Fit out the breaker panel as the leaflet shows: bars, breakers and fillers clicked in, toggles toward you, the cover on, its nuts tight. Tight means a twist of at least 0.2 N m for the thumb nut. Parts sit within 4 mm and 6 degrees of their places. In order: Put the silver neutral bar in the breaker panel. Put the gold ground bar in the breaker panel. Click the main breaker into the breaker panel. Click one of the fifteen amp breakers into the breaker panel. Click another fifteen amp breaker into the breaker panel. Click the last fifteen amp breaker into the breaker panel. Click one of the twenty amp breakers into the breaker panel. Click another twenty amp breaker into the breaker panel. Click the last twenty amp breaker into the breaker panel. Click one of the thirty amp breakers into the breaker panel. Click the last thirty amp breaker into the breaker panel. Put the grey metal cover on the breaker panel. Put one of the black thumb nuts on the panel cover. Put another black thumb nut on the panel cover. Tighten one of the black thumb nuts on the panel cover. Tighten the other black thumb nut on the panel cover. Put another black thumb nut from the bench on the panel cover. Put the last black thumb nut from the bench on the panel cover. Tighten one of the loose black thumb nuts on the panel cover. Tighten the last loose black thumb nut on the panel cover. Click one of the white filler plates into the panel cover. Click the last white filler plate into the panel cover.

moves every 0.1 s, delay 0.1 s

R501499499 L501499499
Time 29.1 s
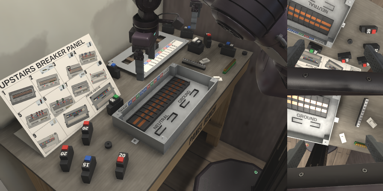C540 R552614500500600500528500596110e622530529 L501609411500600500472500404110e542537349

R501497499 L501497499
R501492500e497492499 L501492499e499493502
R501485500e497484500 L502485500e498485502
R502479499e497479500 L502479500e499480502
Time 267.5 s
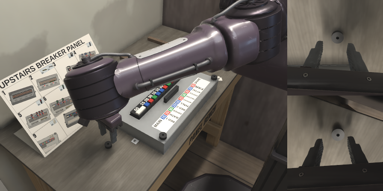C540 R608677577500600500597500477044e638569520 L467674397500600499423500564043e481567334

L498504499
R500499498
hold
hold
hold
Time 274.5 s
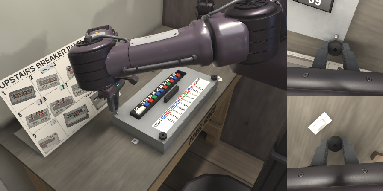C540 R570670543500600500400500505025e633563523 L471664425501600501460501408024e477569356

R480493479500446500500e484497503
R479494479500446500500e479494504
R477495479500446500500e479496503
R478495480500446500500e479499502
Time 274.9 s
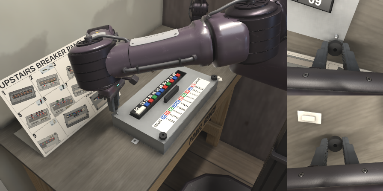C540 R560667533500600500436500423025e624562524 L471664425501600501460501408024e477569356

R479495480500446500500e476496502
R480495481500447501500
R480494482500446501500
R480494481500446500500
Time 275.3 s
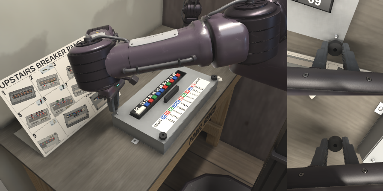C540 R551665525500600500513500401025e616560525 L471664425501600501460501408024e477569356

R479494481500446500500
R481496482500446500500
R484497483500447500500e474491498
R486498485500450500500
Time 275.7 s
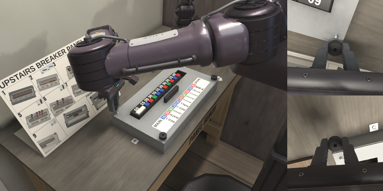C540 R543664519500600500575500434025e609558525 L470664425501600501460501408024e477569356

R487497488500456500500
R489498490500469500500
R491498491500482501500
R494499493500492501500
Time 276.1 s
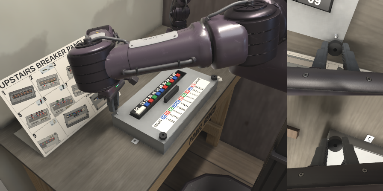C540 R537663514500600500599500485025e601554523 L470664425501600501460501408024e477570355

R496499494
R498500496
R500501498
hold
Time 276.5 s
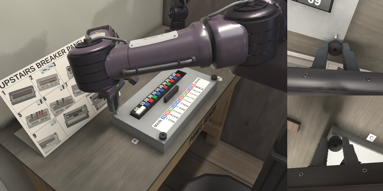C540 R535663512499600500599501489025e598555523 L470664425501600501460501408024e477570355

hold
R501499499
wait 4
L501499500
hold
hold
hold
R501501495 L504500498e500497504
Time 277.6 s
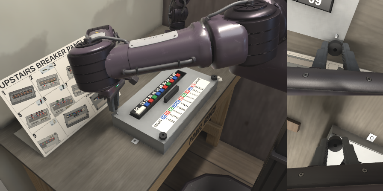C540 R536663512499600500599501489025e598555523 L471664425501600501460501408024e477570356

R500502491 L508500496
R500503490 L508501496
R501505492 L505503496
R501505495 L503503497
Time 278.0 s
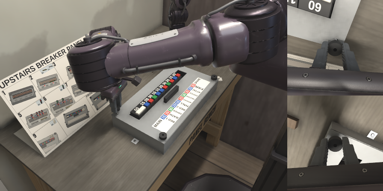C540 R535665509499600500599501489025e597555523 L473665424500600501460501408024e477569355

R501504497 L503504498
R501503498 L502504498
R501503499 L501504498
R500504499 L501504498
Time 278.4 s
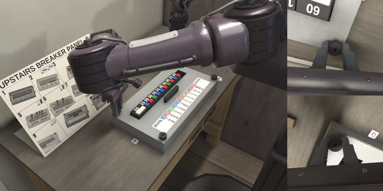C540 R535667508499600500599501489025e596556522 L473667424501600501460501408024e477570354

R501505499500504499500 L501504498499504500500
R502503499500524499500 L501502498499524500500
R503502498500547500500 L502502498499547500500
R503502498500557500500 L502502498499558500500e498491509
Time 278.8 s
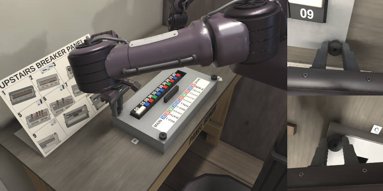C540 R535668508500600500589500455025e597559522 L473668424500600500430501428024e477569356

R503502498500559500500 L502502499499560500500
R503502497500560500500 L502502499499560500500
R502501497500556500500 L502501499499556500500e498488511
R502498497500535500500 L502498499500535500500
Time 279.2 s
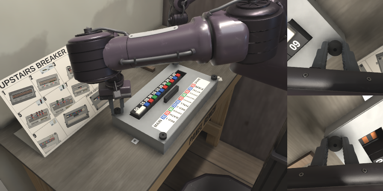C540 R535668508500600501532501405025e599563523 L473668424500600500400500498024e476566357

R502495497500513500500 L503495499500513500500
hold
hold
R502497497500525500500 L503497499500525500500
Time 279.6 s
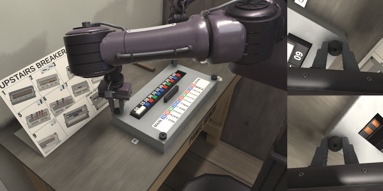C540 R535668508500600501512501401025e600565523 L473668424500600499402500518024e476563358

R501500497500550500500 L503499499499550500500
R501500497500558500500 L504500499499559499500
R501500496500559500500e498509498 L504500499499559499500e500488514
R501500496500560500500e497508498 L504500499499560499500e501486514
